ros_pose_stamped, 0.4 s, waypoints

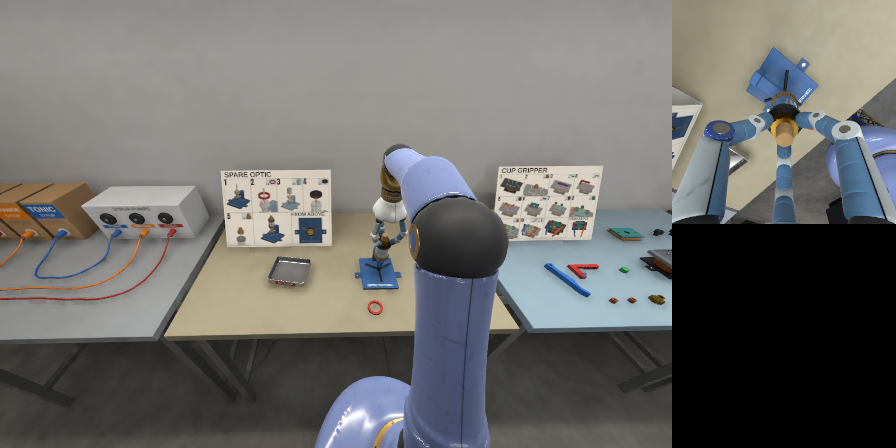R 529 -12 1027, 0 0 -100, -99 -12 0, 30, tips 0 -23 147, 21 12 147, -19 11 147. Base. Camera 26 149 1491, 78 -2 -63, -3 -100 0
pose: {position: {x: 0.5292, y: -0.0122, z: 1.0271}, orientation: {x: -0.748, y: 0.663, z: -0.001, w: 0.001}}
gripper: {position: 0.0297}
thumb: {thumb_x: 0.0000, thumb_y: -0.0228, thumb_z: 0.1467}
index: {index_x: 0.0206, index_y: 0.0119, index_z: 0.1467}
middle: {middle_x: -0.0190, middle_y: 0.0112, middle_z: 0.1469}
base: {forward: 0.0000, left: 0.0000, turn_left: 0.000}

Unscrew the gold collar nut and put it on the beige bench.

pose: {position: {x: 0.5294, y: -0.0122, z: 1.0270}, orientation: {x: -0.757, y: 0.654, z: -0.001, w: 0.001}}
gripper: {position: 0.0108}
thumb: {thumb_x: 0.0000, thumb_y: -0.0078, thumb_z: 0.1401}
index: {index_x: 0.0016, index_y: 0.0011, index_z: 0.1368}
middle: {middle_x: -0.0004, middle_y: 0.0002, middle_z: 0.1367}
base: {forward: 0.0002, left: 0.0002, turn_left: 0.000}
